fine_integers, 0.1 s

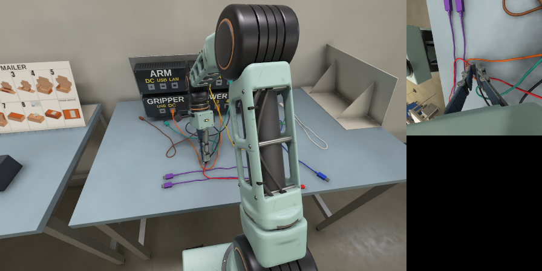R 408 60 33, -45 -5 -89, 84 32 -44, 11. Base. Head -8 45. Camera 0 124 558, 70 -10 -71, -14 -99 0
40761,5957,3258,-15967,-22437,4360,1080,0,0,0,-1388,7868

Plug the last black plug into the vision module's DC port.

40682,6071,3847,-15987,-22434,4369,0,-6,-7,0,-1401,7887
